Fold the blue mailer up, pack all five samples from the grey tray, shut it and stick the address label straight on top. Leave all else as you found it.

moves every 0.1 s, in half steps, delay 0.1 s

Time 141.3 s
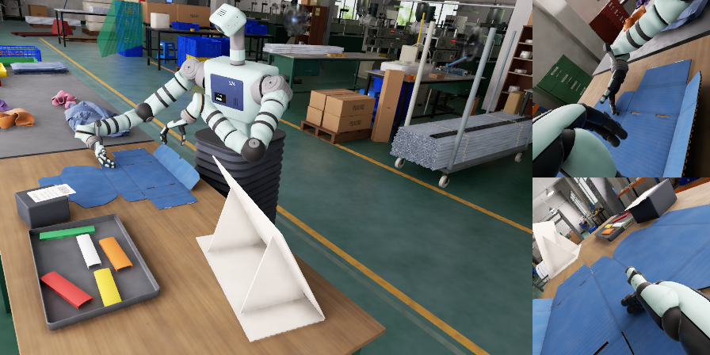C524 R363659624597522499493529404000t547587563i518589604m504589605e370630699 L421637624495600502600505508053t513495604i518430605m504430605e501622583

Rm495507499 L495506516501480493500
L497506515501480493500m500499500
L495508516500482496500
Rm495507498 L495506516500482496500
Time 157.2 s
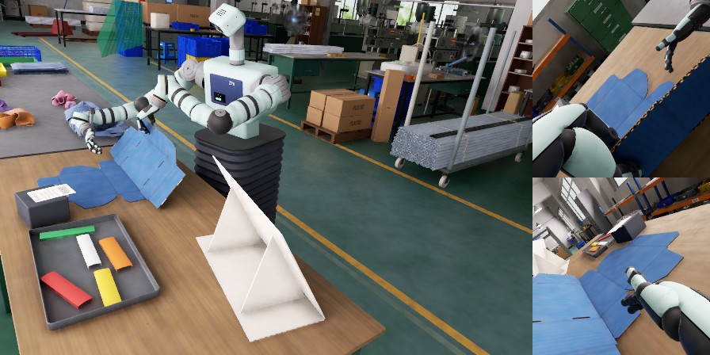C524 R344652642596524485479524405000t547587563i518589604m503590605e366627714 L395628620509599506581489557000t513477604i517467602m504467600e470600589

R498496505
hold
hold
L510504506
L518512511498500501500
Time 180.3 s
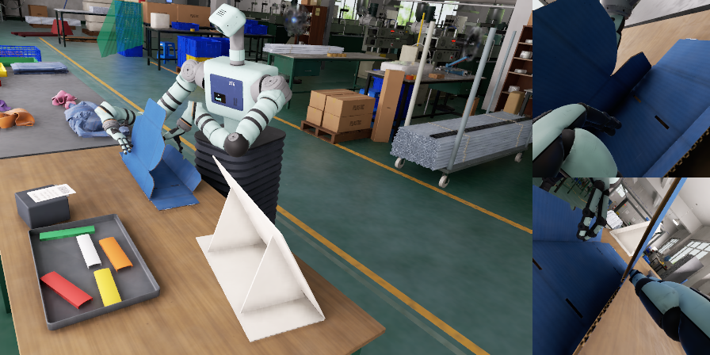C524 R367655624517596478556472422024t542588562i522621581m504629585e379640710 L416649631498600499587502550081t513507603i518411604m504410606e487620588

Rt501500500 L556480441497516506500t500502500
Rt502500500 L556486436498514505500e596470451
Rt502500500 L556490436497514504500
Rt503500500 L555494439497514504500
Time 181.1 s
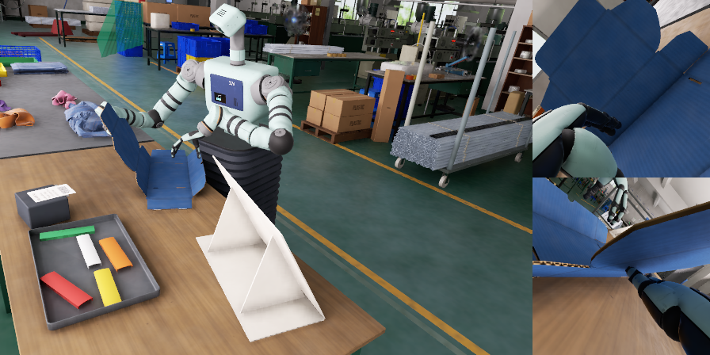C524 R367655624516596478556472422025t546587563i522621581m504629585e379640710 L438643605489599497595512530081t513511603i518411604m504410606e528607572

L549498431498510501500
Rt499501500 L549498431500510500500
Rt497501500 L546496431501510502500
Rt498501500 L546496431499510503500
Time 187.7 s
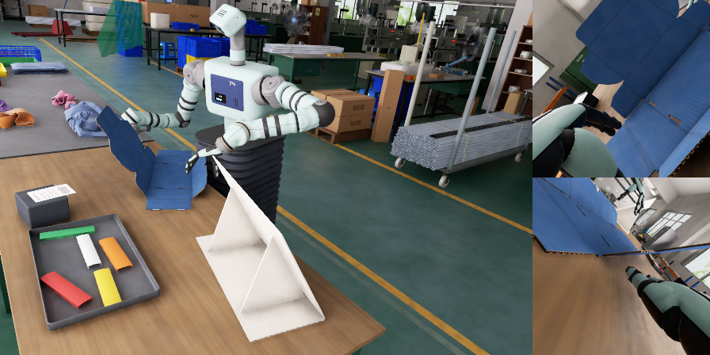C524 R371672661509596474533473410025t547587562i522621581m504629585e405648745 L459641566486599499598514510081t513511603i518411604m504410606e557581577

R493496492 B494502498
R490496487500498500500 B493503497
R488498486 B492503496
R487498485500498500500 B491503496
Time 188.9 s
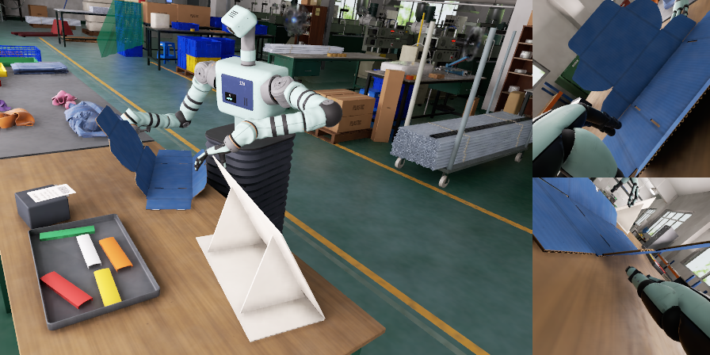C524 R371672661510596475533473410025t547587562i522621581m504629585e406647743 L466641574486599499599514506081t513511603i518411604m504410606e565581581

R478496473 B485506493
R477496472501498502500 B485506493
R475496473501496502500 B485506493
R474496474 B484506493
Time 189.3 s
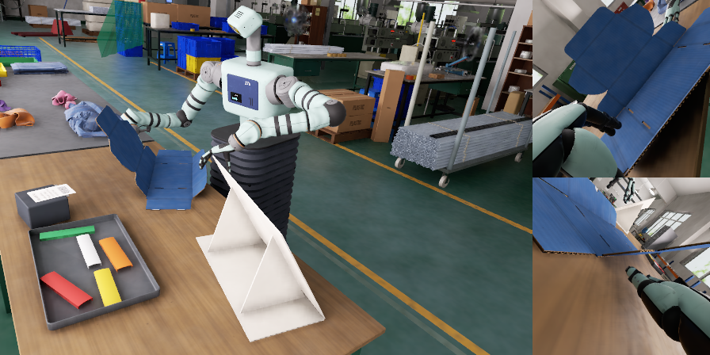C524 R371672660510596475533473410025t547587562i522621581m504629585e408645742 L469641578486599499599514504081t513511603i518411604m504410606e568581583

R476496474498498501500 B484506493
R478496473e484492459 B485506493
R478498473501498502500e484492459 B486506493
R476498474501498502500 B486506494
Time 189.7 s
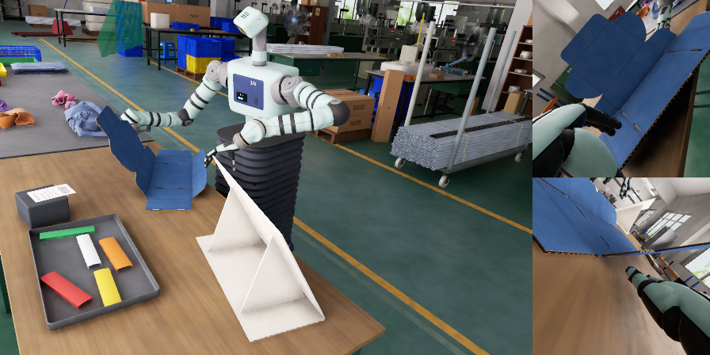C524 R371672661510596474533472410025t547587562i522621581m504629585e410643740 L473641582486599500599514502081t513511603i518411604m504410606e572581585

R479498475500498500500 B486506494
R480496477500498500500 B486506494
R481496479 B487505494
R482496480498498501500 B488505494
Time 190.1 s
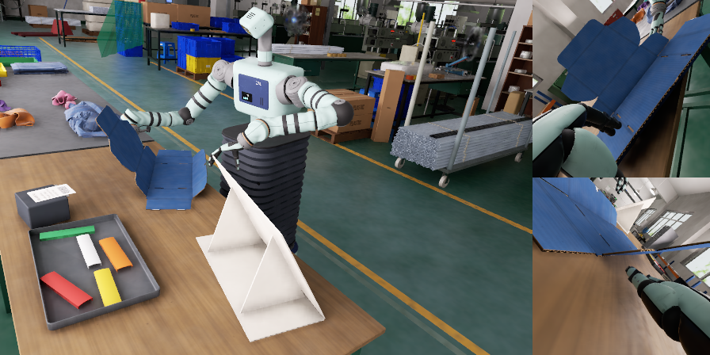C524 R371672660510596475533473410025t547587562i522621581m504629585e413640737 L477641586486599500599514500081t513511603i518411604m504410606e576581586

R482496480 B488505495
R484496479501498502500 B489504495
R486496483501498502500 B491504495
R486496487 B491504496
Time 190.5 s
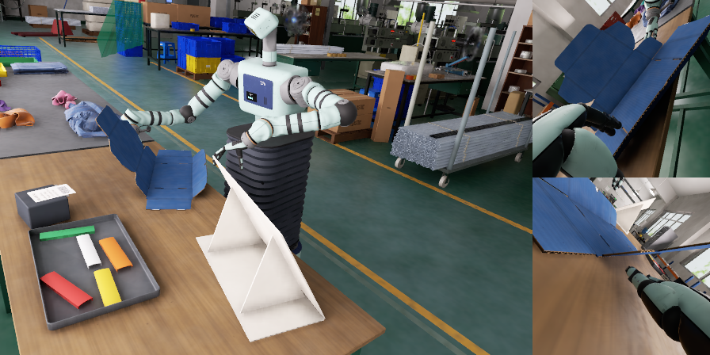C524 R371672660510596474533473410025t547587562i522621581m504629585e414637735 L480641589486599500599514498081t513511603i518411604m504410606e579581588

R488496486 B492503497
R491496489500498500500 B493502497
R493498492 B495502497
R494496494 B496502498
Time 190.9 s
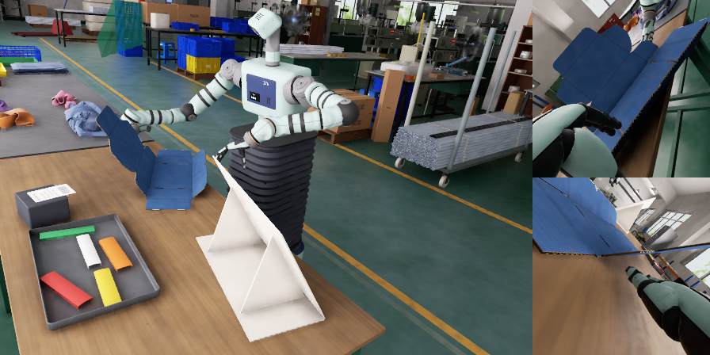C524 R371672660510596475533473410025t547587562i522621581m504629585e416634733 L482641591486599500599514497081t513511603i518411604m504410606e581581589

R495498496 B497501499
R498496497 B498501499
hold
hold
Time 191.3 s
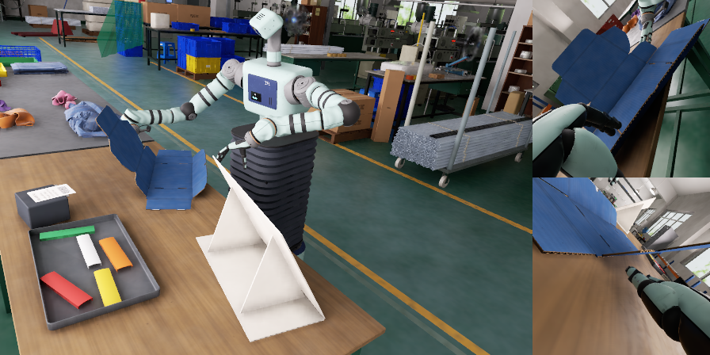C524 R371672660510596475533473410025t547587562i522621581m504629585e416633733 L483641592486599501599514496081t513511603i518411604m504410606e582581589

hold
L486500512500498504500t500493502i500502501m500502500
L472504523499494510500t500488501i500508501m500508500
L462508530498492513500t500486501i500512501m500512500
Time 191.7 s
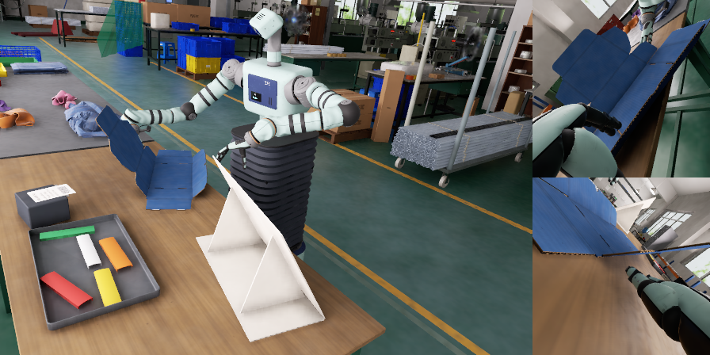C524 R371672660510596475533473409025t547587562i522621581m504629585e416633733 L482642593484599501599516497081t513510603i518412604m504410606e581582589

L453508535499490514500t499495500i500511500m500511500
L449508536500488516500t499496500i500503500m500504500
L449508536499488519500i500503500m500505500
L452508536499490519500t500491500i500503500m500502500
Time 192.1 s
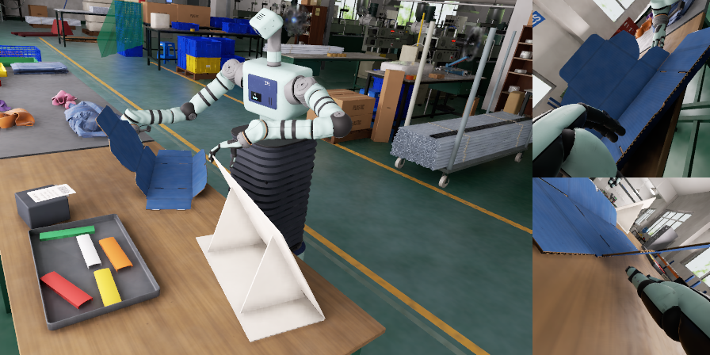C524 R371672660510596475533473409025t547587562i522621581m504629585e416633733 L471644599474597499597526504063t513499605i518424605m504422606e576594588

L453510538498490517500t500499500i500501500
L453520535497490515500t501494500i500503500m500502500
L456530527499490514500t500503500i500499500m500501500
L460540515499494510500
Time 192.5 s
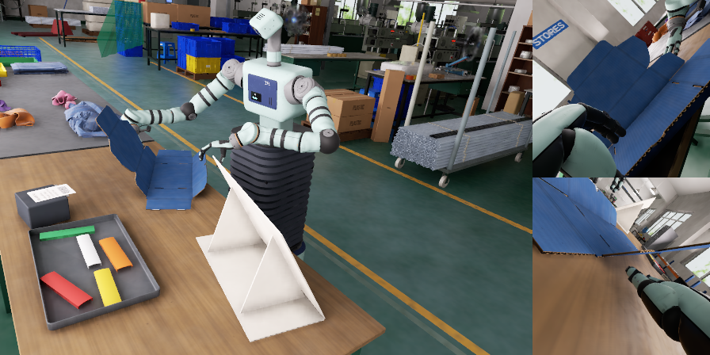C524 R371672660510596475533473409025t547587562i522621581m504629585e416633733 L459647607463593495592538511057t513494605i518426606m504424606e568612593

L467546507i500499500
L479540503
L488528500
L495514498
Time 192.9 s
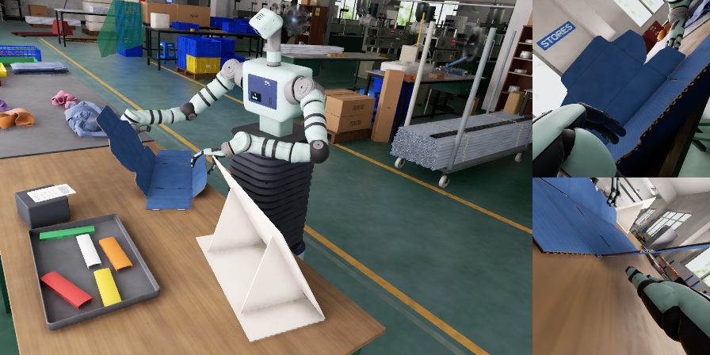C524 R371672660510596475533473409025t547587562i522621581m504629585e416633733 L452657609459591494590541514058t512496605i518425606m504425606e562623598

L500502500
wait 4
L503496501
hold
L502496499
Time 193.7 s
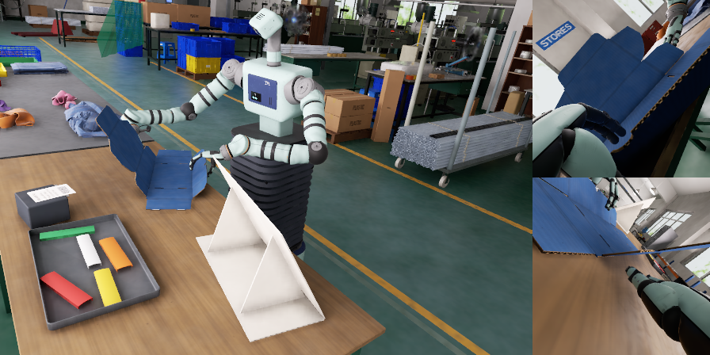C524 R371672660510596475533473409025t547587562i522621581m504629585e416633733 L451659608459591494590542514058t512496605i518425606m504425606e562624599

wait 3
Lt500497500i500504500m500505500
hold
Lt500497500i500504500m500505500
Lt500497500i500504500m500505500
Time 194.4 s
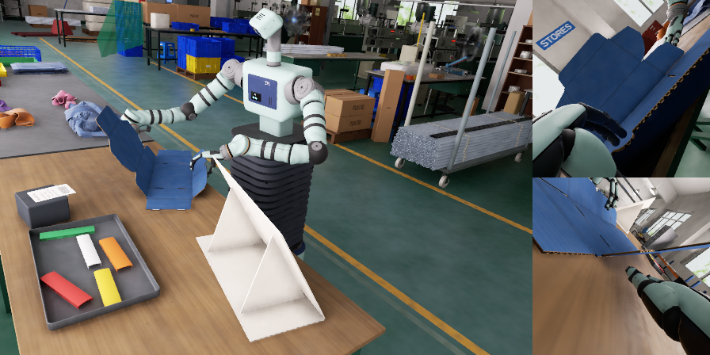C524 R371672660510596475533473409025t547587562i522621581m504629585e416633733 L451659608459591494590542514053t512494605i518429606m504429606e562624599

Lt500497500i500504500m500505500
Lt500497500i500504500m500505500
Lt500497500i500505500m500506500
Lt500496500i500505500m500506500
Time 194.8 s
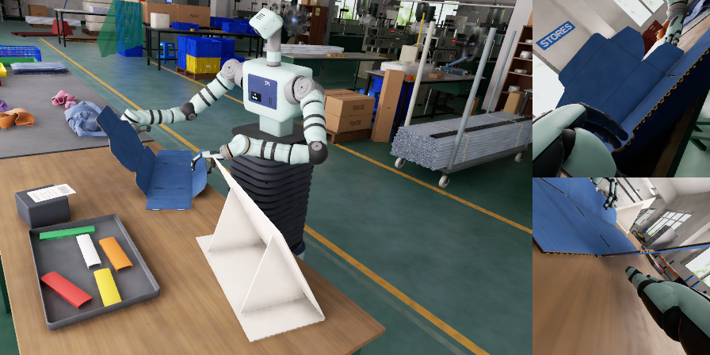C524 R371672660510596475533473409025t547587562i522621581m504629585e416633733 L451659608459591494590542514045t513491605i518433606m504435606e562624599

Lt500496500i500505500m500506500
Lt500496500i500506500m499506500
Lt500495500i500506500m499506500
Lt500495500i500506500m500506500
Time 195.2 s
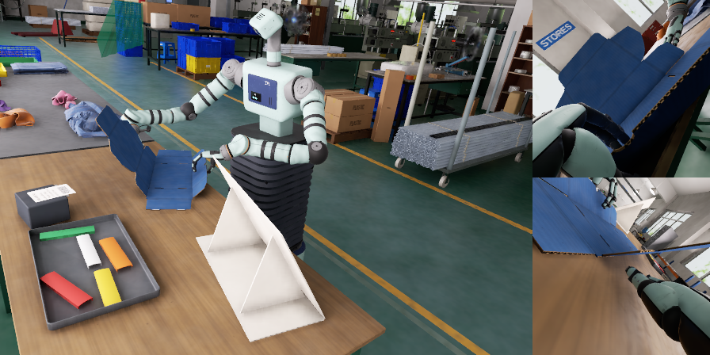C524 R371672660510596475533473409025t547587562i522621581m504629585e416633733 L451659608459591494590542514034t513487605i518439606m503442606e562624599

Lt500495500i500506500m500506500
Lt500494500i500506500m500506500
Lt500494500i500506500m500506500
Lt500494500i500506500m500506500
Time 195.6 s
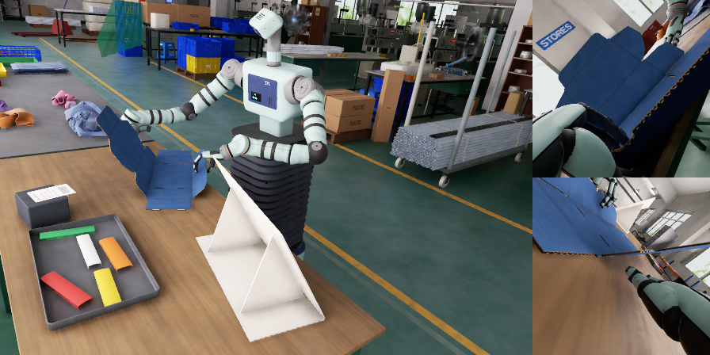C524 R371672660510596475533473409025t547587562i522621581m504629585e416633733 L451659608459591494590542514021t513481605i518447606m503449606e562624599

Lt500494500i500507500m500506500
Lt500494499i500507499m500506499
Lt500494499i500507499m500505499
Lt500494499m500501499
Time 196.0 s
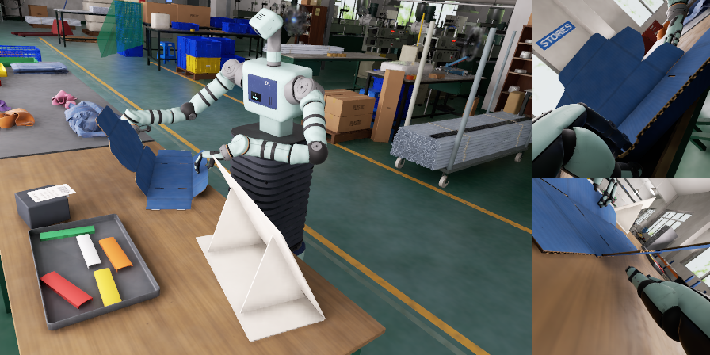C524 R371672660510596475533473409025t547587562i522621581m504629585e416633733 L451659608459591494590542514007t513474605i518454605m503455606e562624599

Lt500493498i500505498m500504498
Lt502479492i499514493m501509495
Lt504468483i498522487m501514492
Lt505467480i498524485m501514491
